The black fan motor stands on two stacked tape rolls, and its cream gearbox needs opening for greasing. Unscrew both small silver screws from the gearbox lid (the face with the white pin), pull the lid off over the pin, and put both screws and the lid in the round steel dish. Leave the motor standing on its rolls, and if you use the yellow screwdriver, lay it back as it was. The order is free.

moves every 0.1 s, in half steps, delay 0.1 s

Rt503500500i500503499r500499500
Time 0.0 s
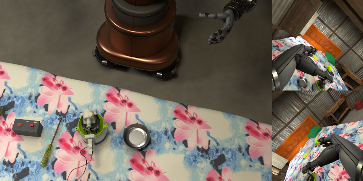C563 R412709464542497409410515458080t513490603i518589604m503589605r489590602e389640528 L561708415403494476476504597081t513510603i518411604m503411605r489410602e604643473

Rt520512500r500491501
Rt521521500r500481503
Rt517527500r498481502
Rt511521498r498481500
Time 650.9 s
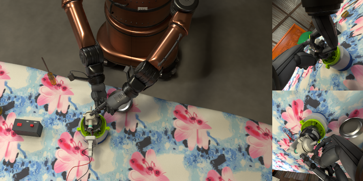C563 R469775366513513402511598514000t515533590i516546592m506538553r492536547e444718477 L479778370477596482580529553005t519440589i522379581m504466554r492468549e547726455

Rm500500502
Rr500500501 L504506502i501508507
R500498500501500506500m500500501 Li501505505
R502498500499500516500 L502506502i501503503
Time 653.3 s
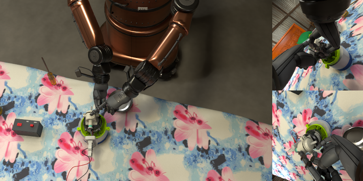C563 R469776367510514401485598512003t515528591i515551592m506537562r492534555e448713475 L479778370478596482580528553005t519440589i522379581m504466554r492468549e547726454

L502504500i501507508
Li501508508
R500500500502500496500 Li502509508
R500500500503500484500 Li502507506
R498498500501500472500 L500504500i502507506
R498498500501500468500 Li501506506
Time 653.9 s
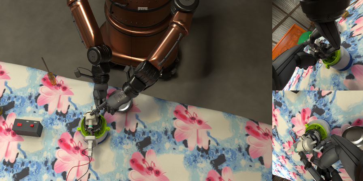C563 R469776367511514402491599513003t515528591i515551592m506537562r492534555e447714476 L479778370478596482580529553005t519440589i523380582m504466554r492468549e547726454

R498498500501500470500
R498498500 Li499505506
R500498500500500496500 L502504502i499505506
Li498505506
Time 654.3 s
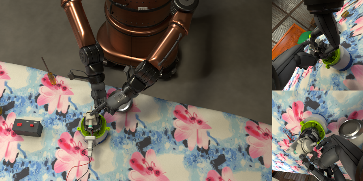C563 R469776367513513402510598515003t515528591i515551592m506537562r492534555e443716477 L479778370478596482580528554005t519440589i523380581m504466554r492468549e547726454

hold
Li499505505
hold
R500500500502500496500 Li500505505
R498500500502500482500 Li501504504
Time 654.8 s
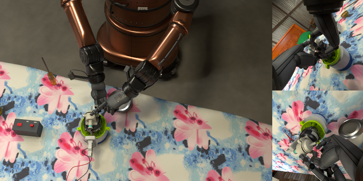C563 R469775367513513402510598514003t515528591i515551592m506537562r492534555e443716477 L479778370478596482580528553005t519440589i522380582m504466554r492468549e547726454

R498498502501500470500
R496498502501500466500 Li502504504
R498498500499500470500
R498500500501500484500 Li501505505
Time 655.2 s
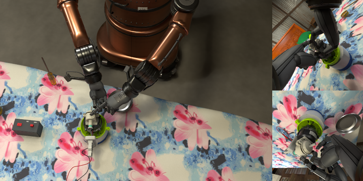C563 R469775368515512402529594516003t515528591i515551592m506537562r492534555e439721479 L479778370478596482580528553005t519440589i523379581m504466554r492468549e547726454

hold
hold
R502500498 Li499505506
R501502494
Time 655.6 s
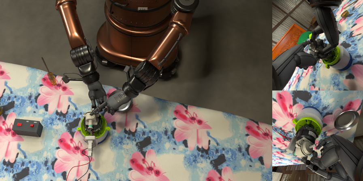C563 R469775368516511402536592516003t515528591i515551592m506537562r492534555e439723480 L479778370478596482580528553005t519440589i523380581m504466554r492468549e547726454

R501502494 Li499505506
R501500494
Li499506506
Li500505504
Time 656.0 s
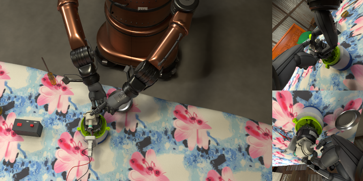C563 R469775366516511402535592516003t515528591i515551592m506537562r492534555e441724479 L479778370478596482580528553005t519440589i522379581m504466554r492468549e547726454

Li500503502
hold
Li501503503
Li501504505
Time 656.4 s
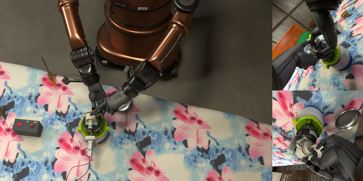C563 R469775366516511402535592516003t515528591i515551592m506537562r492534555e441724479 L479778370478596482580528553005t519440589i522379580m504466554r492468549e547726454

Rt500506500i501495500 Li501504506
Li501505506
Rt500506500i501495500 Li501506507
Rt499504500i500495500 Li500507507
Rt500500499i500499499
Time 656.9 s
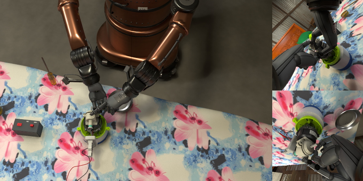C563 R469775366516511402535592516000t515533591i516547592m506537562r492534555e441724479 L479778370478596482580528553005t519440589i523379581m504466554r492468549e547726454

Rt500502497i500497497m500500499r500500499
Rt501505496i501494496m500500497r500500497 Li499505504
Rt501506496i501494496 Li499504504
Rm500500497
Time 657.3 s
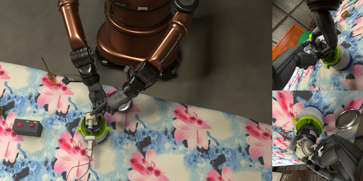C563 R469775366516511402535592516000t514533590i515547592m506537561r492534554e441724479 L479778370478596482580528553005t519440589i522380582m504466554r492468549e547726454

Rm500500497r500500498 Li499504504
Ri501493497r500500498 Li500504504
Rt501508496i501492496m500500497r500500498
Rt502512493i503488493r500500498 Li500504505
Ri503488492m500500497r500500498 Li501504505
Rt502513492i503487491r500500498 Li501505506
Rm500500498r500501498
Rm500501498 Li501506506
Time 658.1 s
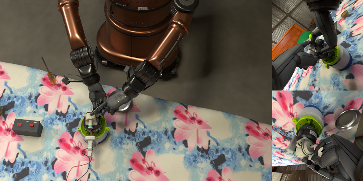C563 R469775366516511402535592516000t514533591i515546592m506537554r492534548e441724479 L479778370478596482580528553005t519440589i523379581m504466554r492468549e547726454

Li500506506
Li500506506
Rr500501499 Li499506506
hold
R500498500499502508500 Li499505505
R500498500498500518500
R500500500500500522500 Li500504505
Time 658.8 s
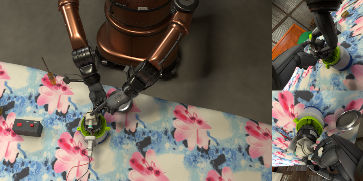C563 R469775366515511402531594515000t515533591i516546592m506538552r492536547e441724479 L479778370478596482580528553005t519440589i522380582m504466554r492468549e547726454

R500500500500500520500
R500498500499500514500
Li500504504
Li501502501
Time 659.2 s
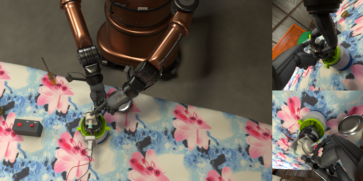C563 R469775366514512402519597515000t515533591i515546592m506538552r492536547e443719478 L479778370478596482580528553005t519440589i522379581m504466554r492468549e547726454

Li501500498
Li501501500
R500500500501500510500 Li500502502
R500500500500500518500 Li500504505
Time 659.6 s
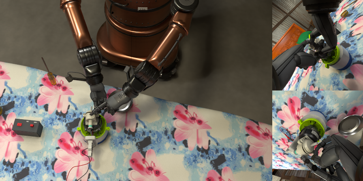C563 R469775366514513402518597515000t515533591i515546592m506538552r492536547e443719478 L479778370478596482580528553006t519440589i523378579m504466554r492468549e547726454

R500500500500500522500 Li500505507
R500500500500500522500 L500502500
R500500500499500514500
Li499506507
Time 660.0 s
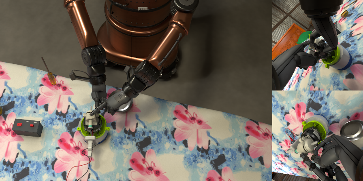C563 R469776366512514402503599514000t516533591i515546592m506538552r492536547e446716476 L479778370478596482580528553005t519440589i523379580m504466554r492468549e547726454

Li499507508
Li498508508
hold
R500500500499500510500 Li499504504
R500502500500500518500
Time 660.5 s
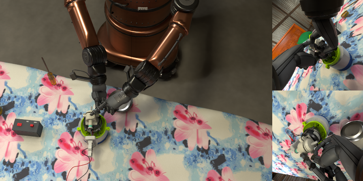C563 R469776366511514402502599514000t516533591i515546592m506538552r492536547e447716476 L479778370478596482580529553005t519440589i522380582m504466554r492468549e547726454

R500502500500500522500 Li500503502
R500502500500500522500 Li501503502
Li501504503
R500502500500500504500 Li502504504
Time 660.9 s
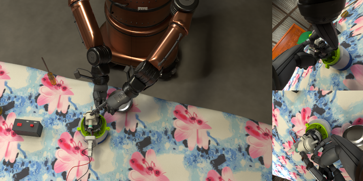C563 R469776366509515402487598513000t516533591i515546592m506538552r492536547e450714475 L479778370478596482580528553005t519440589i522379580m504466554r492468549e547726454

Li501505506
Rt500513493r500501500 Li501505507
R500502500500500502500
R500502500501500510500 Li499505506
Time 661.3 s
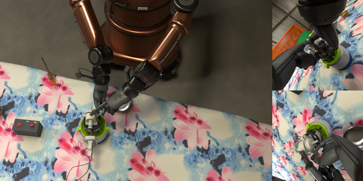C563 R469776366509515402485598514000t516533591i515546592m506538552r492536547e451714475 L479778370478596482580528554005t519440589i523379580m504466554r492468549e547726454

R500502500500500518500 Li499506507
R500502500500500522500 Li498507507
R500502502500500520500
R500502500499500512500 Li498504504
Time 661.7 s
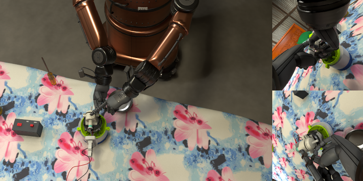C563 R469776366507516402474596513000t516533591i515546592m506538552r492536547e454714474 L479778370478596482580528553005t519440589i523379581m504466554r492468549e547726454

hold
Li499504503
Li500504503
Li501504504
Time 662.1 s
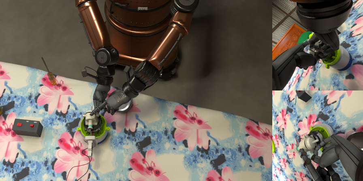C563 R469776366507515401468594513000t515533591i515546592m506538552r492536547e456714474 L479778370478596482580528553005t519440589i522379581m504466554r492468549e547726454

R500500502 L502502500
Li502505506
R500500502 L500504500
Li501505506
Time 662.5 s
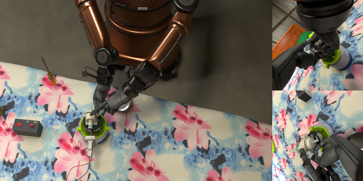C563 R469776366506516401468594513000t515533591i515546592m506538552r492536547e455713474 L479778370478596482580528553005t519440589i523379580m504466554r492468549e547726454

R500500502 L500504502i499505506
Li498505506
Li497506507
Rt500512493i503487490 Li497506507
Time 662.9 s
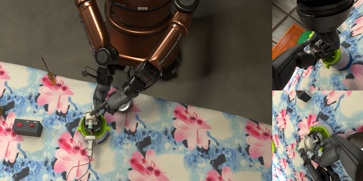C563 R469776366507516401468594513000t515533591i515546592m506538552r492536547e455713474 L479778370478596482580528553005t519440589i523379581m504466554r492468549e547726454

Li497507507
R500500502
L502504500i500502502
R500500500 L502504500
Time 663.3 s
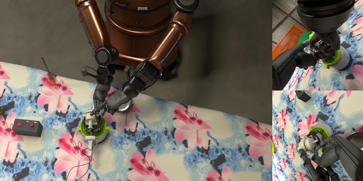C563 R469776367506516401468594513000t514533591i516546592m506538552r492536547e455713474 L479778370478596482580529553005t519440589i521380582m504466554r492468549e548726454

R500500502 Li502502501
Li503502501
hold
R500498500 Li502503503
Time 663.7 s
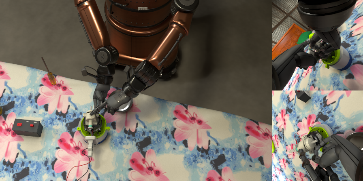C563 R469776367507516401468594513000t514533591i516546592m506538552r492536547e454713474 L479778370478596482580528553005t519440589i523379580m504466554r492468549e548726454

Li501504506
L500502500i500505507
Li499505506
R500500502 Li497507508
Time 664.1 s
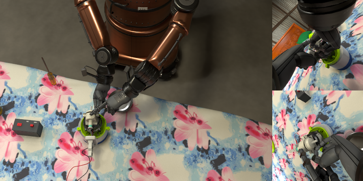C563 R469776367507516401468594513000t514533591i516546592m506538552r492536547e454713474 L479778370478596482580528554006t519440589i524378580m504466554r492468549e547726454

Li496508508
R500500504 Li496508508
R500500504 Li497504504
R498500504 Li499503503
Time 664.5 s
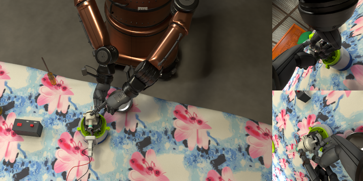C563 R469776368506515401469594513000t514533591i516546592m506538552r492536547e454712474 L479778370478596482580529553005t519440589i521380582m504466554r492468549e547726454

Li500502502
L502502500i501502502
L502502500i502503502
Li502504503
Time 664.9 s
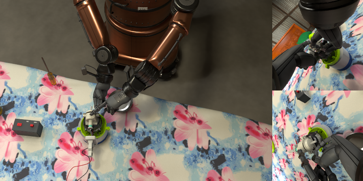C563 R469776368506516401468594513000t514533591i516546592m506538552r492536547e453711474 L479778370478596482580528553005t519440589i522379580m504466554r492468549e547726454

Li502504504
R500500502 Li501505506
R500500504 L500504502i500505507
R501498506t503513492 Li499505506
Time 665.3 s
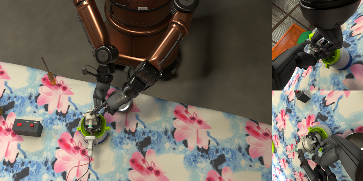C563 R469776368507516401469594513000t514533591i516546592m506538552r492536547e453711474 L479778370478596482580528553005t519440589i524379580m504466554r492468549e547726454

R501498506 L500502500i498505506
R499500506 Li498507507
R499502506 L500504500i497507507
Li498507507
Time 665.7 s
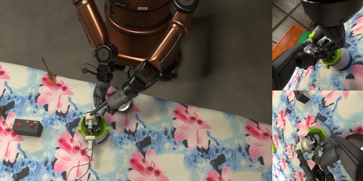C563 R468776370506515401468594513000t514533591i516546592m506538552r492536547e452710474 L479778370478596482580528553005t519440589i522380581m504466554r492468549e547726454

Li498506507
Li499506506
Li500505506
R500498502 L502504500
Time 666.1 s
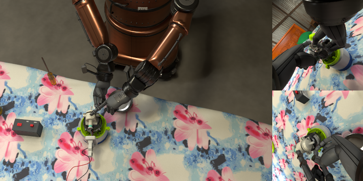C563 R468776370506516401468594513000t514533591i516546592m506538552r492536547e451710474 L479778370478596482580529553005t519440589i522380582m504466554r492468549e547726454

R495500516500500502500 Li501504504
R491500533500498504500 Li502499498
R485502539499494506500 Li502495493
R479504538497488512500
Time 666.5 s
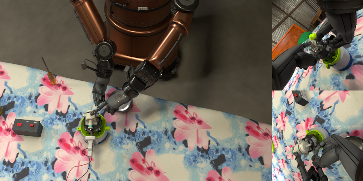C563 R467776375507515401466593512000t514533591i516546592m506538552r492536547e448707475 L479778370478596482580528553005t519440589i523379582m504466554r492468549e547726454

R479508534496480522500 Li500495493
R480510528495474531500 Li499496493
R482512526495470537500i502488492 Li499500499
R482510524493468539500 L500500500i499503504
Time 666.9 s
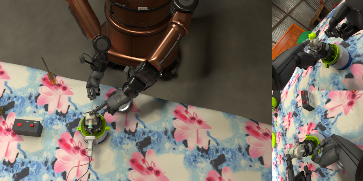C563 R463778382521515403448586502000t514532592i516545590m506538552r492536547e440703477 L479779370479596483580527553008t519440589i523374574m504466554r492468549e547726454

R482512524493468539500t502515490i501492497
R480512522493468539500 L500502502
R484512520493466539500 Li501498497
R486512519493466539500i501493497 Li502496493
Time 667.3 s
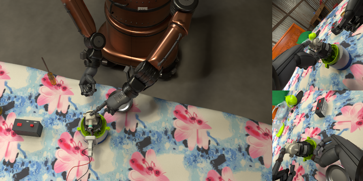C563 R459781387540519410427566482000t514533592i517541588m506538552r492536547e436702479 L479779370478596482580528553006t519440589i522377578m504466554r492468549e547726454

R491512517494468541500 Li502496493
R499512514494468541500 L500502500i502496493
R507514511495466539500t502511493i501495499 Li501497495
R511514509495466539500t501508495i500498501 L500500500i500501502
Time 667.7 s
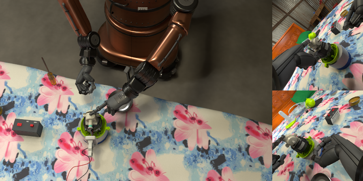C563 R459784391554529421418541459000t514533592i517541588m506538552r492536547e433703480 L479779370479596483580527554008t519440589i524374574m504466554r492468549e547726455

R515512507495468539500 L500500500i499504506
R515512507496468541500i500497500 L500502502i498505507
R515514507496466541500 Li498505507
R516514505495466539500 Li498508509
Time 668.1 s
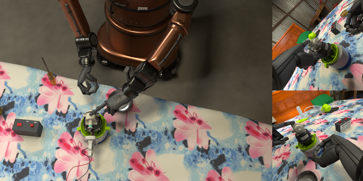C563 R462788393561545435423514437000t514532593i516542589m506538552r492536547e435703479 L479779370479596482580528553007t519440589i523375576m504466554r492468549e547726455

R516512505495468539500t501509494i501496498 L500504500i499511512
R518514504495468539500t501510494i501494497 Li499512513
R496496498501508490500 Li499513513
Li500513513
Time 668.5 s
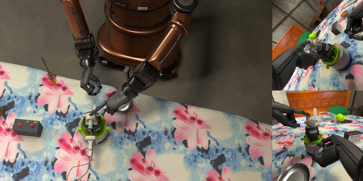C563 R465791394561558447438494422000t514535591i518542591m506538552r492536547e439703478 L479779370478596482580529553006t519440589i522378579m504466554r492468549e547726455

Rt502509495i500493496
Li501513512
Li501513512
Ri502493496 Li501512512
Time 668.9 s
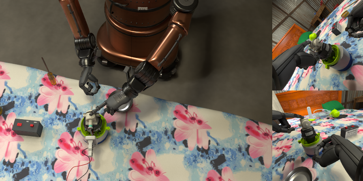C563 R464789394562552442431502428000t513535590i516543591m506538552r492536547e437703478 L479778370477596482579529553005t519440589i523379580m504466554r492468549e547726455

Rt503504501i500500504m500500501
Rt502489511i497518514m500499504r500499502 Li500511511
Rt500470515i496537514m500499503r500498505 Li500512512
Rt498460510i497539508m500498507r500498506 Li499513512
Rt498467503i500527500m500499506 Li499512511
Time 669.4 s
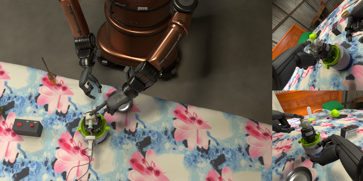C563 R464789394562552442431502428021t514518604i512568607m506537556r492535550e437703478 L479778370477596482579529553005t519440589i523379581m504466554r492468549e547726455

Rt499479497i501513497m499500505r500499504 Li498511510
Rt500490498i501506498m499501503 L504512502i498511510
Li498512511
Li499512512
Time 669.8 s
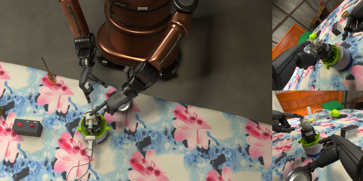C563 R464789394562552442431502428058t513490603i513585605m505536562r492534555e437703478 L479779370477596482579529553005t519440589i522379580m504466554r492468549e547726455

L504508502
Li500512512
R500500498501504494500t500507501i500492500 Li501513512
R499496494510514473500t500511501i500488500 L506508501i502511510
R497494492516522454500t500515501 Li502510509
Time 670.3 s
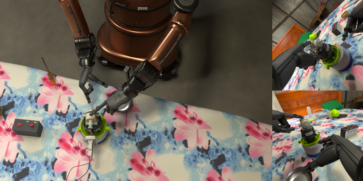C563 R464789394562551441430504429057t513491604i513584605m505537562r492534555e437704478 L479778370477596482579529553005t519440589i522379581m504466554r492468549e547726455

R495492492518526450500t500512500i500491499 L504508502i502509508
R497492492517528448500t500506500 Li501508507
R499492490517528448500t500508500i500490500 L504506502i500508507
R497494490517526448500t500501500i500499500 Li499508507
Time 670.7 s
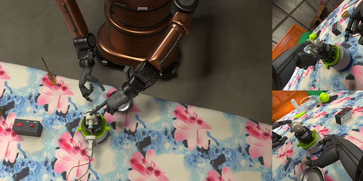C563 R463787392567536434426539446035t513506605i513570605m505537562r492534555e432704481 L479778370477596482579529553005t519440589i523380581m504466554r492468549e547726454

R497492492517526448500t500507500i500493500 Li498507508
R499492494517526448500t500501500i500503500 Li498506507
R499492492518526450500 L504506500i498505506
R499492492518526450500 L504504500
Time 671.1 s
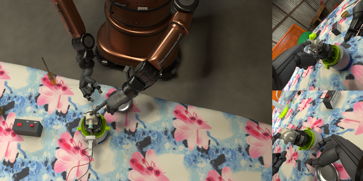C563 R463785389563519425439573468027t513511605i513565605m505537562r492534555e427706483 L479778370478596482580529553005t519440589i522379581m504466554r492468549e547726454

R501492492517526448500t500499500
R501492492519526448500 Li499506506
R499492492519528448500 Li500506506
R501490492517528448500
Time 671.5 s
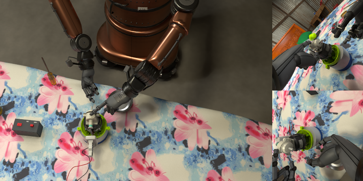C563 R463783387552508415469594490030t513510605i513569605m505537562r492534555e425707484 L479778370478596482580528553005t519440589i522379581m504466554r492468549e547726454

R501492492518526450500 Li501506506
R501492492517526448500
R501490492517526448500 Li501505505
R501490492517526448500
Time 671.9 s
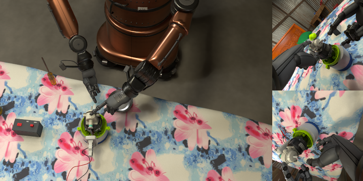C563 R462781385535504406508599507030t513510605i513569605m505537562r492534555e425708484 L479778370478596482580528553005t519440589i523380582m504466554r492468549e547726454

R501488490518526450500 Li500505505
R501490492518526450500 Li499505505
R501488490517526448500 Li498505505
R501488490517526448500
